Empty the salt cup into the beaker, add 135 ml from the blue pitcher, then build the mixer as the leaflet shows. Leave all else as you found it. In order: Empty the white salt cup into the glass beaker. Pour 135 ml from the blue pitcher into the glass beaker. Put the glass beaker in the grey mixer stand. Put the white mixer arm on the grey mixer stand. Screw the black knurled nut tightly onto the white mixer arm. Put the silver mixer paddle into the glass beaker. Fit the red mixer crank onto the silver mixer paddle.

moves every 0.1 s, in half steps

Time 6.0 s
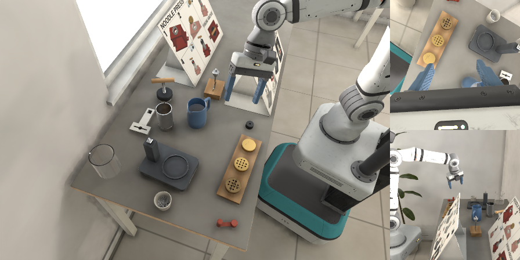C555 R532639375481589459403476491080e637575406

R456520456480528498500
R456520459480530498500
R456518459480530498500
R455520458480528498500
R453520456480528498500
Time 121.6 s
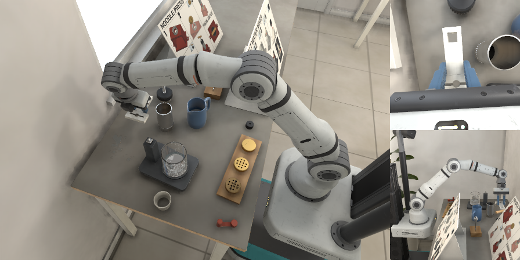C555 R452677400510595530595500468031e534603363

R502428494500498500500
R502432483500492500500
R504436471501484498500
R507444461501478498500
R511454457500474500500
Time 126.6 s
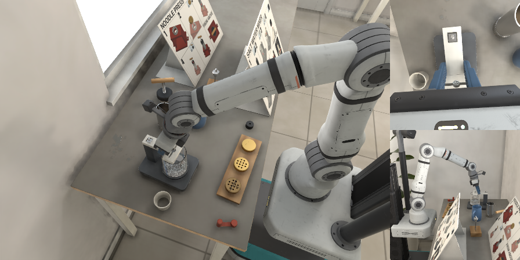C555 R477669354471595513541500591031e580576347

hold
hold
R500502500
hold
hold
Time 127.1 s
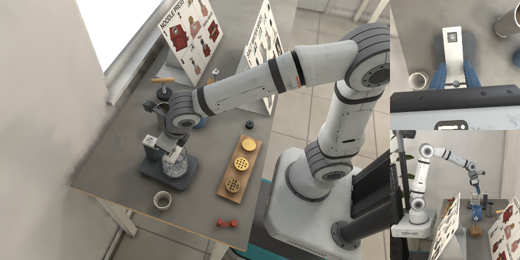C555 R477669354470595513541500591031e580576347

R500502500500500497517
R500500500
hold
hold
hold
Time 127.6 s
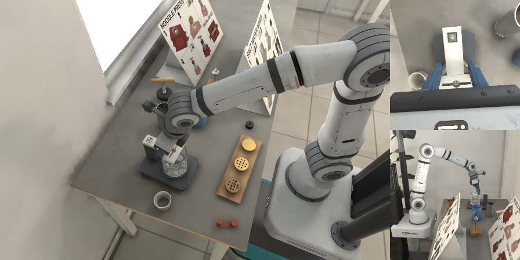C555 R477669354472595513541499591048e579576347

hold
hold
hold
hold
hold
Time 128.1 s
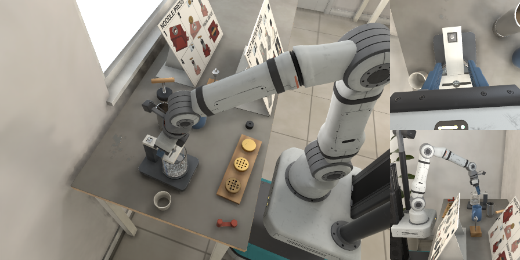C555 R477669354472595513541499591048e579576347

hold
hold
hold
R501482498
R503464500499502502500
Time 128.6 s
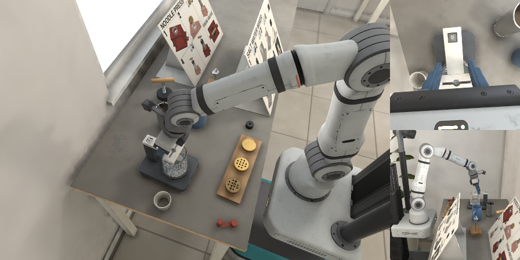C555 R477666354472595513541500591048e580576347

R506454502497508500500
R512460508497516497500
R519476512494526498500
R526490515493534496500
R529498518493536496500
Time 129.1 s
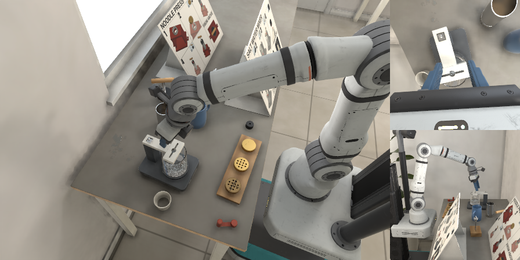C555 R482660357476596514560503580048e584575348

R529500518493536496500
R531500516493536496500
R531500516491538495500
R531500516491538495500
R531498516493536496500
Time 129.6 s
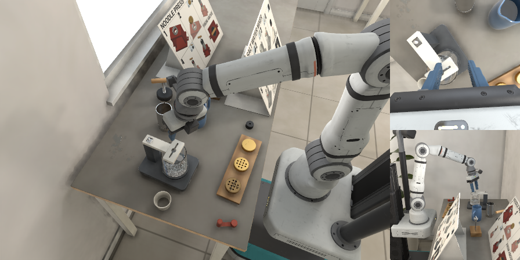C555 R490660361484598513583506555048e588575349

R531500514493536496500
R529502515493536496500
R529500515491536495500
R529498515491536495500
R529500515493536496500
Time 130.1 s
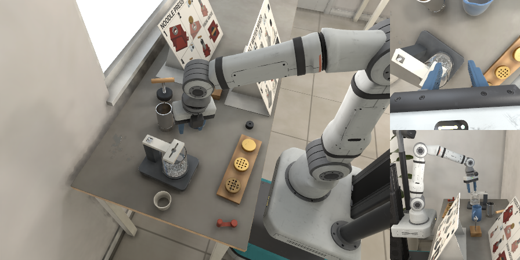C555 R498659365492599510597505524048e591574349

R528502514493536496500
R529500515493538496500
R529500515491538495500
R531498516490536496500
R529498515491536498500
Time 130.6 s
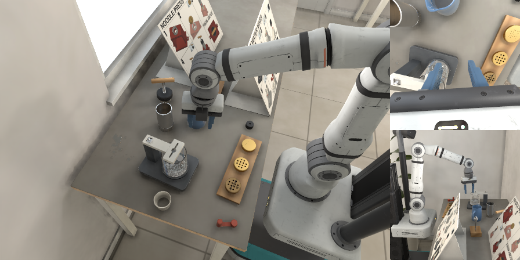C555 R506660369497600504599503490048e594574350

R531498516493536496500
R529502515493536496500
R531506519497536497500
R535510520498538499500
R538510520498538499500
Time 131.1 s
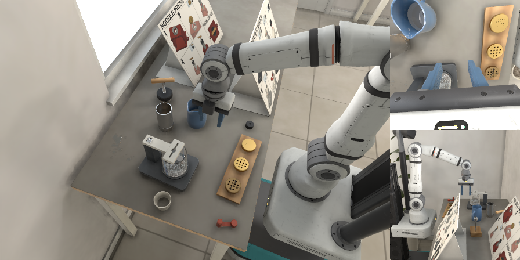C555 R514661373500600500590500457048e599573349

R538512520500538500500
R537512519500536500500
R537512519500536500500
R538512520501538498500
R537512522501538498500
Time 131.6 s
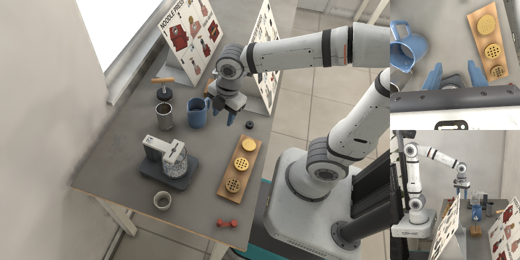C555 R524664379500600500570500429048e605573348

R535512520500538500500
R537512522500538500500
R538512520500538500500
R541512520500536500500
R538512520501536498500
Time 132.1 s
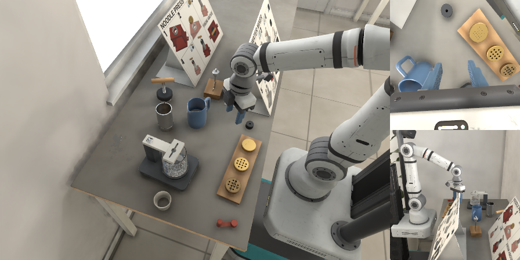C555 R534668384499600500542500409048e610573345

R538510520501538498500
R537510522500538500500
R537512522500538500500
R535512520500538500500
R534516519501536498500
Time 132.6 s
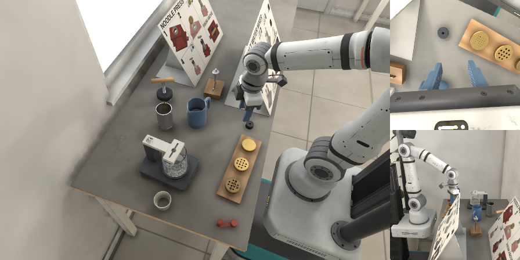C555 R544671390499600500508500400048e613574342

R534526522501536498500
R533540523500538500500
R531552522500538500500
R530556521500536500500
R523550520500530500500
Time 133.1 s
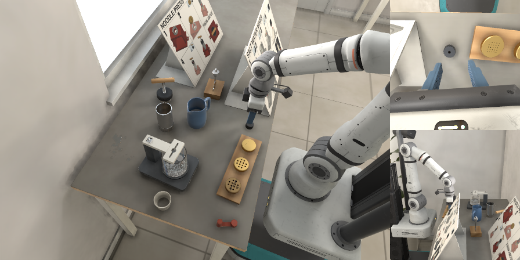C555 R552683395499600500474499403048e610573343

R517536517500522500500
R508518509501512498500
R503506503
hold
hold
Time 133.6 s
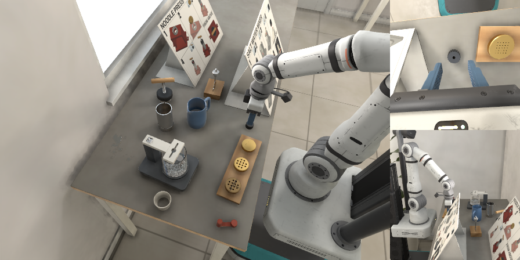C555 R553687397500600500467500406048e608573345

R500510500
R501524498
R503540500
R504548501
R504544501
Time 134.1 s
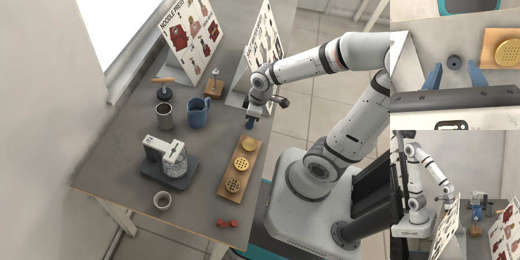C555 R554695397500600500467500406048e603573349

R502532501
R500520500
R499514502
hold
hold
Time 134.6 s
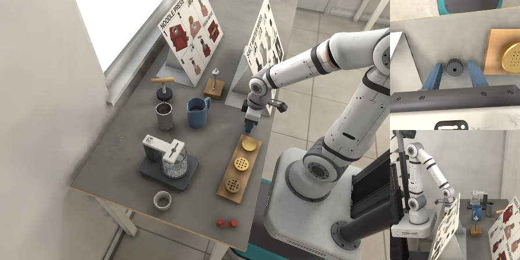C555 R554700398500600500467500406048e600573353

hold
R498500499500500500460
R498500499500500500460
R500500500500500500460
R502500501500500500460
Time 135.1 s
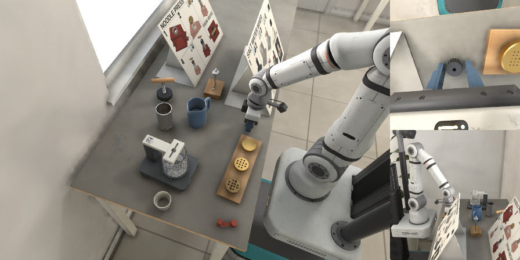C555 R554700397500600500467500406033e600573353

R500500500500500500462
hold
hold
hold
hold
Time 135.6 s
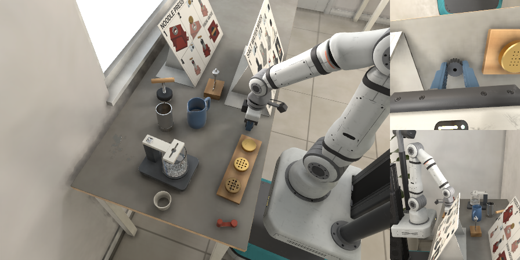C555 R554700397500600500467500406027e600573353

hold
R502494501
R502488501
R500474497
R495462493
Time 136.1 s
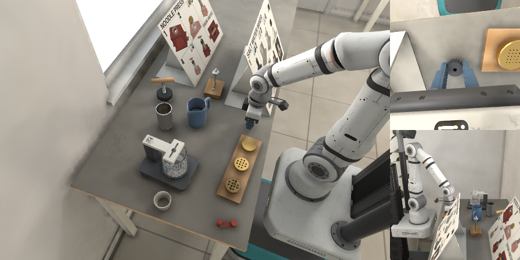C555 R554696397500600500467500406027e602573351

R492442488500496500500
R490428484500490500500
R480426480500480500500
R473432479498472499500
R468436479498466499500
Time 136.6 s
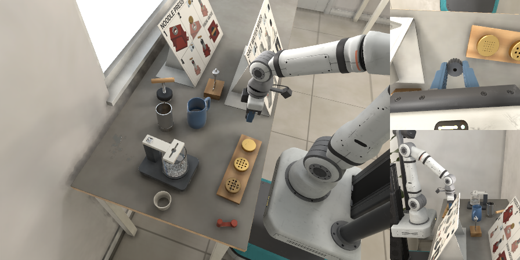C555 R549678392500600500483500401027e612574342

R466440478499462502500
R465454480499462502500
R464470484500462500500
R461478484500462500500
R461480484500462500500
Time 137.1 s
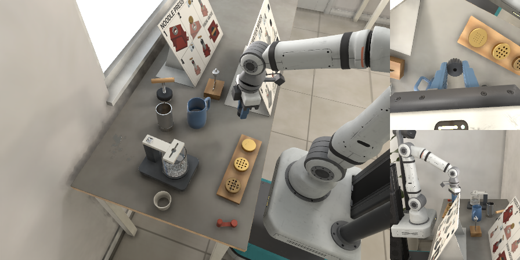C555 R539668387500600501518501402027e613574342

R459482486499462502500
R459484486499462502500
R461486484500462500500
R459486483500462500500
R459484483500462500500
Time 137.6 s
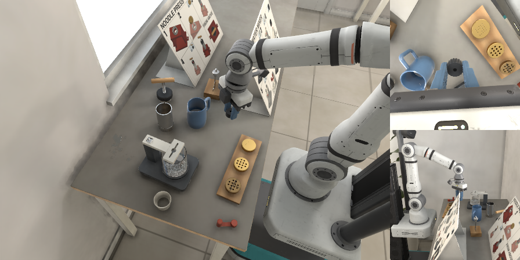C555 R529664383500600500551500414027e609573346

R461484484500462500500
R461482484500462500500
R461482484499462502500
R461482484499464502500
R461482484500464500500
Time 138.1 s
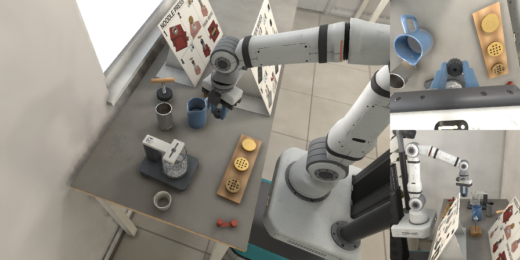C555 R519659379500600500577500437027e603573348

R459484486500462500500
R459484486500462500500
R462484485500462500500
R461484484500462500500
R461484484500462500500
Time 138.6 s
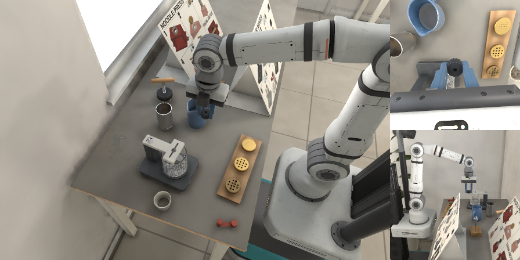C555 R508655375500600500595500468027e595574350

R461486484500462500500
R461490484499462502500
R458494484499462502500
R459496486500462500500
R459498486500462500500
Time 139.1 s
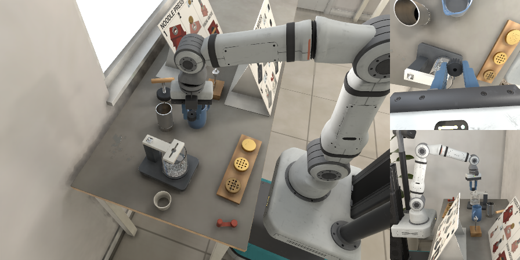C555 R497653371500600500600500503027e587575352

R459500486500464500500
R459500486500464500500
R461500484500462500500
R461498484499462502500
R459498486499462502500
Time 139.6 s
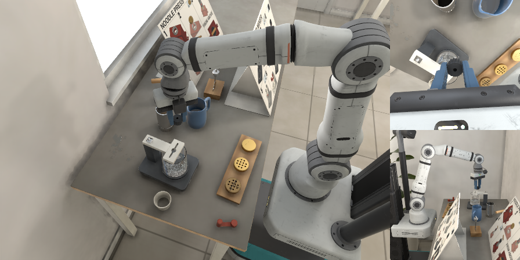C555 R487653367500600500593500536027e578577352

R459498486500462500500
R459498486500462500500
R461496487500462500500
R462498485500462500500
R461498481500462500500
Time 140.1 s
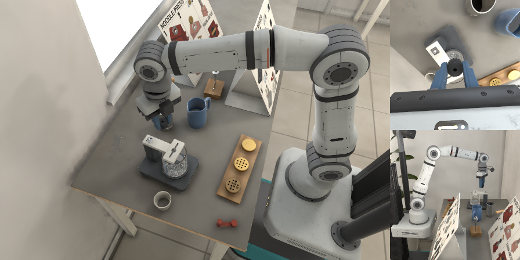C555 R476652363501600500575499567027e568580352

R462498483499462502500
R462500485499462502500
R465502485500464500500
R467506487500464500500
R475508492500470500500
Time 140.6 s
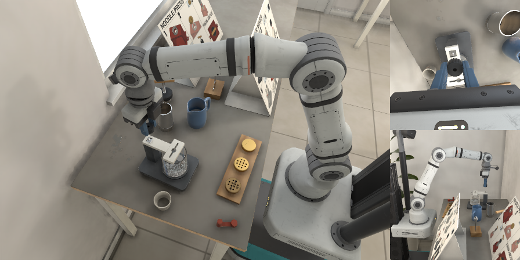C555 R467653360501600500548500588027e559584352

R487508497499478502500
R494504498
hold
hold
hold
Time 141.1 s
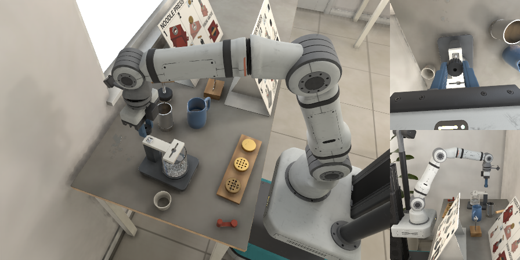C555 R465654359500600500542500591027e557585352

R502508501
R503516503
R502524501
R500526500
R498526499
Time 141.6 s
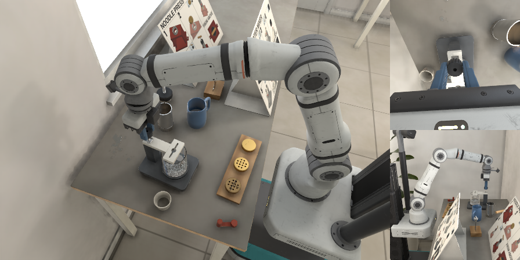C555 R465659360500600500542500591027e557585352

R500524500
R499516502
R499510502
R500506500
R500504500
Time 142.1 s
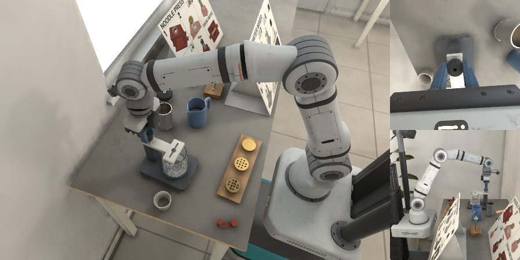C555 R465663360500600500542500591027e556586352

hold
hold
hold
R501500498
R504500498
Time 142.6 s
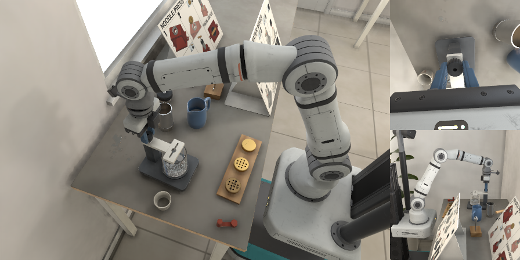C555 R465663360500600500542500591027e556586352

hold
hold
R500502500
R500504500
R500504500
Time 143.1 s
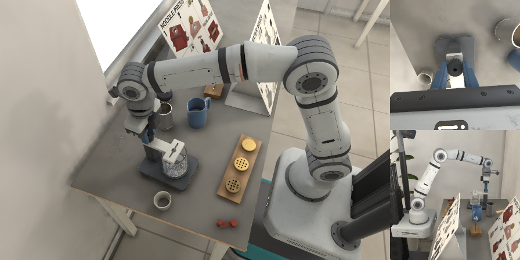C555 R466663359500600500542500591027e556586352

R500502500
R500502500
R500504500
hold
hold
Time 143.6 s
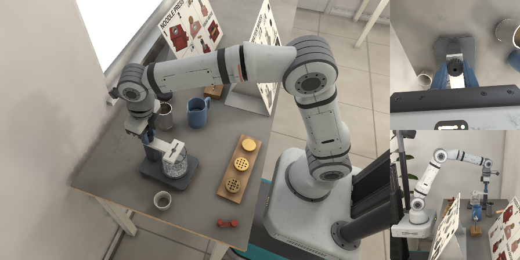C555 R466664359500600500542500591027e556586352

hold
R503502500
R503504500
R500504500
R503504500500498500500
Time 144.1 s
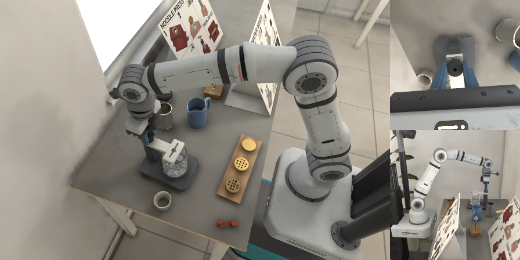C555 R466665359500600500542500591027e556586352

R503506500
R503508500
R503510500
R501512498
hold
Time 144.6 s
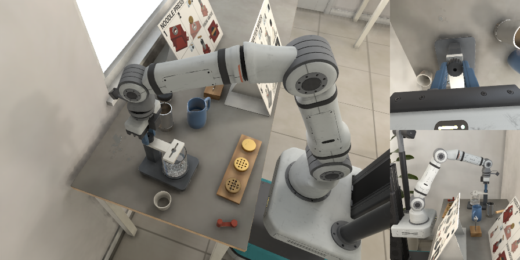C555 R466665359500600500541500591027e556586352

R500514500
hold
hold
hold
hold
